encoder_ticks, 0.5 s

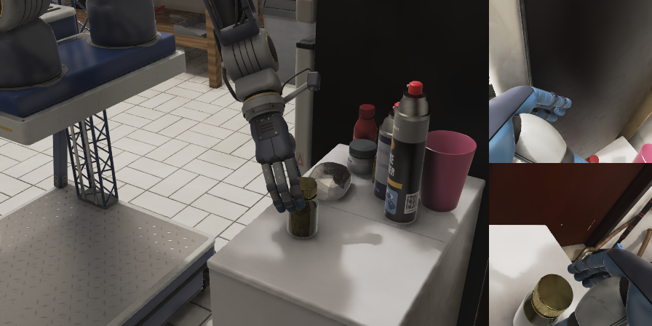R joints -15 49 -2 109 77 -33 -3, 762 -100 680, 31 11 -94, 49 -87 6, 76, tips 13 -5 104, 18 84 106, 3 84 105, -10 84 102. L joints -6 -9 0 134 104 -28 -9, 629 167 999, 75 -24 -62, -16 -97 19, 81, tips 13 10 103, 18 -89 104, 3 -89 105, -11 -90 102. Torso joints 380. Camera 1128 -778 1140, -49 73 -48, 84 55 -2
1882,2604,2023,3286,2925,1676,2009,76,13,-5,104,18,84,106,3,84,105,-10,84,102,1979,1948,2045,3576,3234,1727,1943,81,13,10,103,18,-89,104,3,-89,105,-11,-90,102,380

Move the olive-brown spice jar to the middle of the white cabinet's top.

1878,2659,2026,3249,2904,1668,2042,76,13,-4,104,18,83,105,3,83,105,-11,84,102,1979,1948,2045,3576,3234,1727,1943,81,13,10,103,18,-89,104,3,-89,105,-11,-90,102,380
